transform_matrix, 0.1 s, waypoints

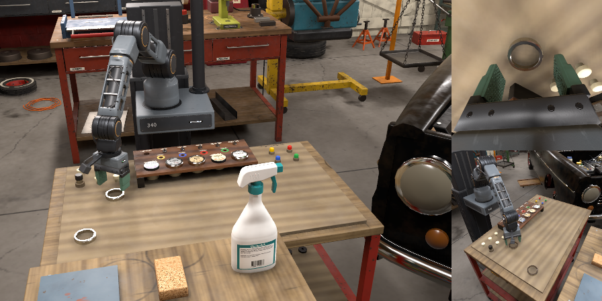R 556 -185 63, 0 -1 -100, -57 -82 1, 76. Base. Camera 1925 -63 845, -88 15 -45, 17 98 0
matrix: 0.823 -0.568 0.000 0.556 -0.568 -0.823 -0.007 -0.185 0.004 0.006 -1.000 0.063; gripper: 0.076
base: 0.000 0.000 0.000

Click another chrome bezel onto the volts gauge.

matrix: 0.823 -0.568 0.001 0.558 -0.568 -0.823 -0.008 -0.185 0.006 0.006 -1.000 0.052
